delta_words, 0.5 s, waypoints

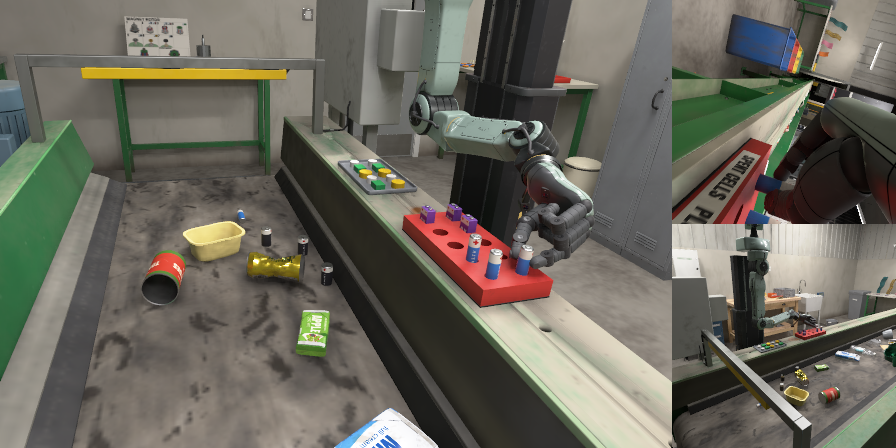R 310 332 650, -67 41 -62, 68 -1 -74, 5, tips 20 37 149, 22 68 150, 8 55 75, -14 52 67. Base. Camera 590, 2 41 91, 100 -5 0

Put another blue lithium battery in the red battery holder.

R right 0 open 2t500498500i500501500m500500500r500500500 B500500500
